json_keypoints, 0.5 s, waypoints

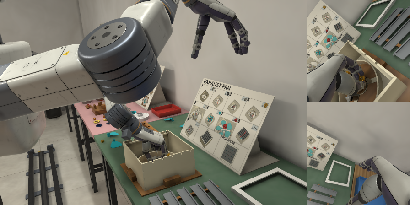R 622 -123 1260, 0 0 -100, 100 0 0, 96, tips 15 -12 123, 21 106 124, 4 106 125, -13 107 122, -28 104 102. L 472 82 865, 4 8 -100, -100 5 -4, 10, tips 16 -34 124, 24 -60 125, 6 -57 125, -10 -40 62, -21 -39 56. Base. Camera 353 -763 1346, 14 95 -29, 98 -17 -8
{"right": {"points": [622.3, -123.2, 1380.2, 564.3, -123.0, 1260.2, 680.3, -123.1, 1260.2], "thumb": [15.0, -12.0, 123.1], "index": [21.1, 105.6, 124.2], "middle": [4.0, 106.2, 125.3], "ring": [-12.5, 106.7, 121.6], "little": [-28.1, 104.4, 102.2]}, "left": {"points": [466.4, 73.2, 984.4, 457.0, 83.2, 864.3, 486.4, 81.7, 865.5], "thumb": [15.7, -34.0, 124.2], "index": [23.7, -60.3, 125.3], "middle": [6.3, -56.8, 124.7], "ring": [-9.7, -39.9, 62.2], "little": [-21.0, -39.4, 56.3]}, "base": [0.0, 0.0, 0.000]}

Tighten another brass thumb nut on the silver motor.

{"right": {"points": [622.4, -122.8, 1380.0, 564.4, -122.7, 1259.9, 680.4, -122.7, 1260.0], "thumb": [14.9, -11.9, 123.1]}, "left": {"points": [460.5, 81.9, 985.0, 465.7, 91.3, 865.1, 476.0, 74.1, 865.9], "thumb": [15.7, -47.7, 120.1], "index": [22.8, -53.7, 123.1], "middle": [5.8, -51.3, 122.5], "ring": [-9.7, -39.9, 58.3], "little": [-20.7, -40.3, 52.1]}}
